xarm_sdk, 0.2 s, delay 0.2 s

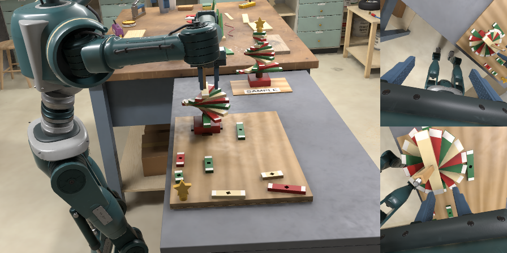R 431 -175 203, 1 3 -100, 90 -44 -1, 36. L 402 113 430, 0 0 -100, 0 -100 0, 110. Base. Camera -139 -1273 708, 36 81 -47, 90 -44 -7
right.set_servo_cartesian([431.2, -174.5, 203.1, -179.6, -1.5, 63.7])
right.set_gripper_position(278)
left.set_servo_cartesian([401.6, 112.6, 430.2, 179.9, 0.0, 0.1])
left.set_gripper_position(850)
base.move(0.0, 0.0, 0.0)

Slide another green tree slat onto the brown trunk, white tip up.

right.set_servo_cartesian([473.9, -239.7, 182.1, -179.2, -16.2, 62.7])
left.set_servo_cartesian([401.5, 111.6, 430.4, 180.0, 0.0, 0.1])
